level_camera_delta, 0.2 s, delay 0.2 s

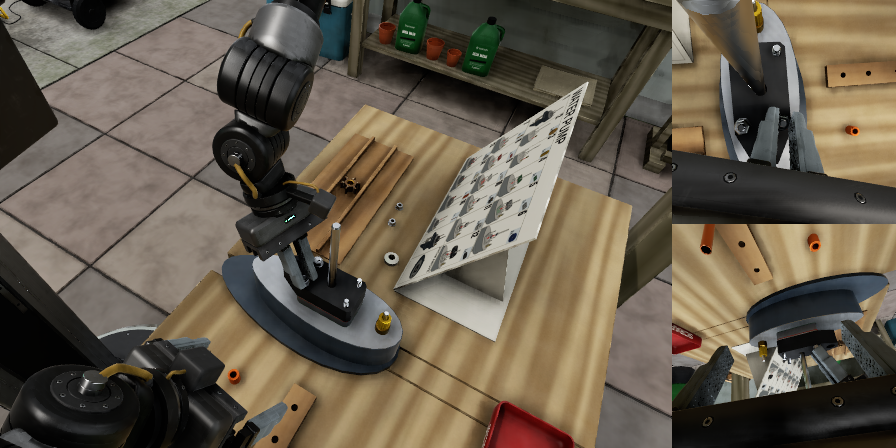R -88 476 160, 35 81 47, -80 0 60, 110. L -20 522 327, 31 90 -32, -73 0 -68, 12. Base. Camera 1468, 4 77 63, 100 -5 0

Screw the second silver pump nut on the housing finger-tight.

R500500500 L500502500500526500488 B500500500
